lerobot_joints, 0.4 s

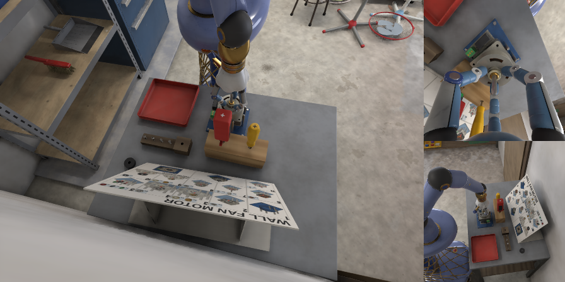R joints -1 32 26 120 -25 33 -67, 424 157 121, 1 1 -100, -37 93 0, 31, tips 0 -24 147, 20 12 146, -20 12 147. Torso joints 594. Base. Camera 830 219 688, -41 -14 -90, -23 97 -5
{"j1.pos": -1.1, "j2.pos": 31.5, "j3.pos": 26.1, "j4.pos": 120.1, "j5.pos": -25.1, "j6.pos": 32.6, "j7.pos": -66.8, "grip.pos": 22, "thumb_x.pos": 0.0, "thumb_y.pos": -23.6, "thumb_z.pos": 146.7, "index_x.pos": 20.0, "index_y.pos": 11.6, "index_z.pos": 146.4, "middle_x.pos": -20.2, "middle_y.pos": 11.6, "middle_z.pos": 146.6, "t1.pos": 594.0, "forward.pos": 0.0, "left.pos": 0.0, "turn_left.pos": 0.0}

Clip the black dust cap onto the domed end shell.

{"j1.pos": -0.2, "j2.pos": 30.1, "j3.pos": 27.3, "j4.pos": 119.9, "j5.pos": -24.0, "j6.pos": 34.2, "j7.pos": -67.7, "grip.pos": 22, "thumb_x.pos": 0.0, "thumb_y.pos": -24.1, "thumb_z.pos": 146.7, "index_x.pos": 20.2, "index_y.pos": 11.4, "index_z.pos": 146.4, "middle_x.pos": -20.1, "middle_y.pos": 11.6, "middle_z.pos": 146.6, "t1.pos": 594.0, "forward.pos": 0.0, "left.pos": 0.0, "turn_left.pos": 0.0}
